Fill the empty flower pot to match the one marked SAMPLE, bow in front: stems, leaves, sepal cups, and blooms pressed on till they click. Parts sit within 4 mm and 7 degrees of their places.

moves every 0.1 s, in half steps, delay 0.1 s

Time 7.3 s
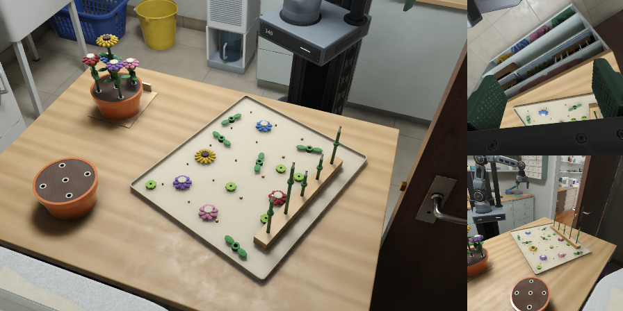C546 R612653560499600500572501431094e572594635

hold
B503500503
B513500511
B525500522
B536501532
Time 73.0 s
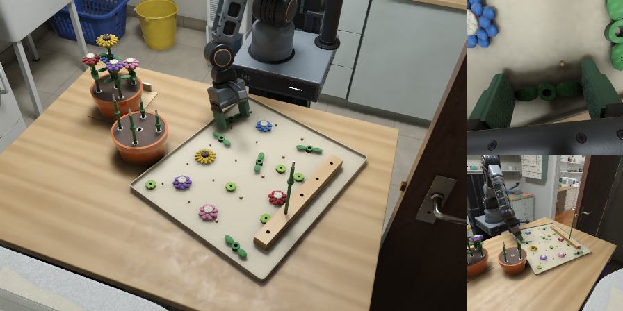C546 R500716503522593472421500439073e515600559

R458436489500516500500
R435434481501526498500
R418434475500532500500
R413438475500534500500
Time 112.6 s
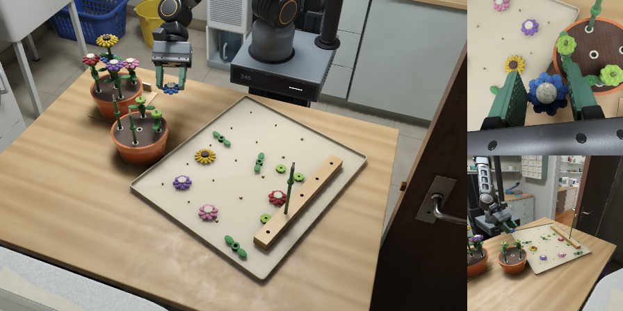C546 R456675488494563422400500508044e514596573

R414488490500522500500
R438508493502514501500
R463522496501506503500
R483522498499504502500
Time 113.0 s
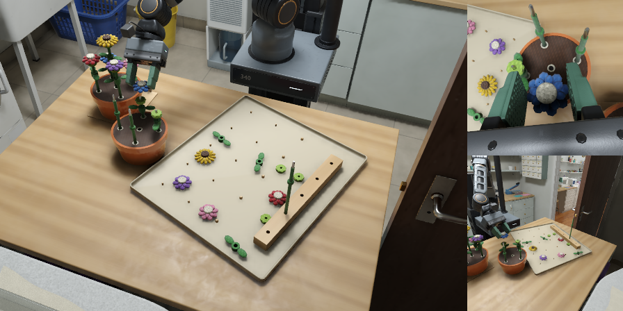C546 R439675486483563424402500522044e506600568

R494514499
R500506500
R501504498
hold
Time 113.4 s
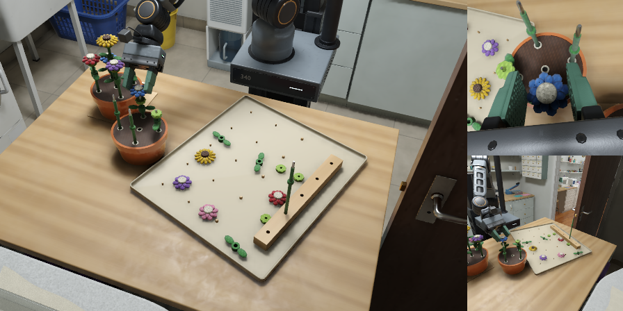C546 R438677486482563424403500523044e505601568

hold
hold
R502506501
R502514501500498500500
R500516500
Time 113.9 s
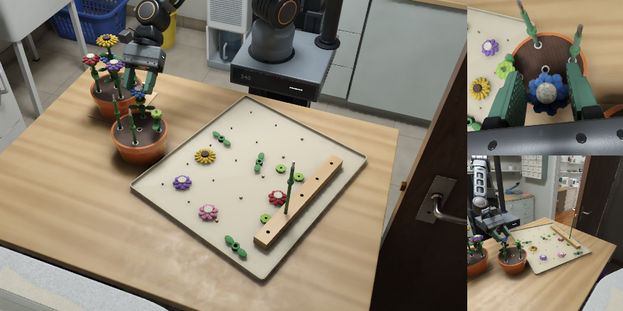C546 R438678486482563424403500523044e504601567

R499514502
R500514500
R500512500
R500508500
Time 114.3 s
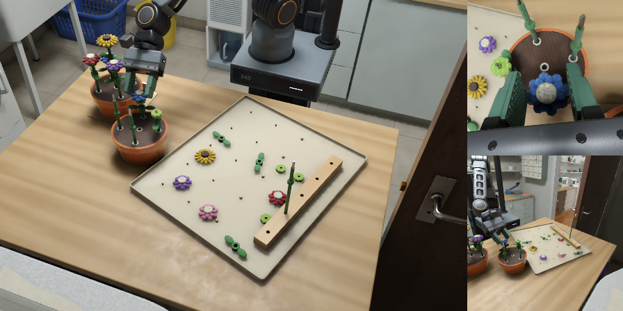C546 R438681486483563424403500522044e503602566

hold
hold
hold
R500512500
R500520500
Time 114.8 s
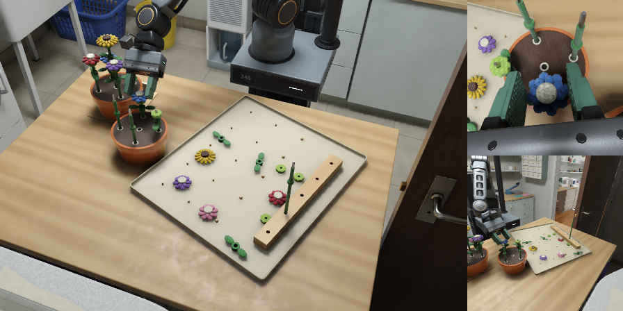C546 R438681486483562424402500522044e503602566

R500526500
R500528500
R501530498
R499528497
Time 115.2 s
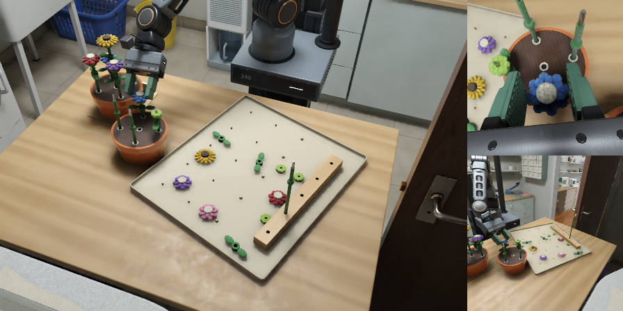C546 R438682487482561423403500522045e502602566

R499516497
R499506497
R501504498
R501504498
